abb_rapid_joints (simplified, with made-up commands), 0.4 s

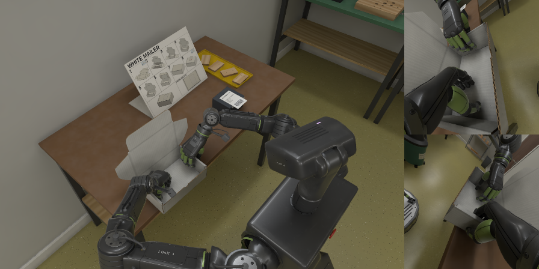R joints 56 34 -56 85 89 -72 -48, 499 -101 894, 0 3 -100, 9 100 3, 4, tips 16 39 122, 22 58 124, 4 59 124, -12 61 121, -27 63 108. L joints 90 35 -114 90 105 -31 -23, 508 73 877, 0 0 -100, -38 92 0, 45, tips 15 -16 124, 21 -76 125, 5 -76 125, -13 -77 121, -27 -79 109. Torso joints 437. Base. Camera -44 455 1984, 44 -49 -76, -75 -66 0
T_ROB_R: MoveAbsJ [55.5,34.3,-56.1,84.9,88.8,-71.6,-47.7], v10, fine, tool0;
T_ROB_R: g_MoveTo 3.9;
T_ROB_R: Set_thumb [16.4,39.4,122.4];
T_ROB_R: Set_index [22.1,57.6,124.4];
T_ROB_R: Set_middle [4.1,59.0,124.4];
T_ROB_R: Set_ring [-12.4,61.5,120.6];
T_ROB_R: Set_little [-27.5,63.4,108.4];
T_ROB_L: MoveAbsJ [90.4,34.7,-113.8,89.8,105.3,-30.7,-23.1], v10, fine, tool0;
T_ROB_L: g_MoveTo 45.0;
T_ROB_L: Set_thumb [15.1,-16.0,123.9];
T_ROB_L: Set_index [21.0,-76.0,125.0];
T_ROB_L: Set_middle [4.6,-76.0,124.9];
T_ROB_L: Set_ring [-12.9,-77.0,121.2];
T_ROB_L: Set_little [-27.4,-79.4,109.3];
Set_torso [436.9];
Set_base [0.0,0.0,0.0];

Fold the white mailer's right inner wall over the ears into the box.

T_ROB_R: MoveAbsJ [48.8,35.9,-49.5,82.9,98.0,-67.0,-58.3], v80, fine, tool0;
T_ROB_R: g_MoveTo 0.0;
T_ROB_R: Set_thumb [20.0,72.5,104.4];
T_ROB_R: Set_index [19.8,40.4,116.6];
T_ROB_R: Set_middle [4.1,50.0,120.4];
T_ROB_R: Set_ring [-12.4,58.5,119.6];
T_ROB_R: Set_little [-27.5,63.2,108.4];
T_ROB_L: MoveAbsJ [89.1,34.7,-114.2,89.4,105.0,-30.0,-24.0], v20, fine, tool0;
T_ROB_L: g_MoveTo 41.6;
T_ROB_L: Set_thumb [15.4,-23.0,123.5];
T_ROB_L: Set_index [21.3,-74.3,124.8];
T_ROB_L: Set_middle [3.9,-75.2,124.8];
T_ROB_L: Set_ring [-12.9,-76.3,121.2];
T_ROB_L: Set_little [-27.5,-79.5,109.3];
Set_base [0.0,0.1,0.0];
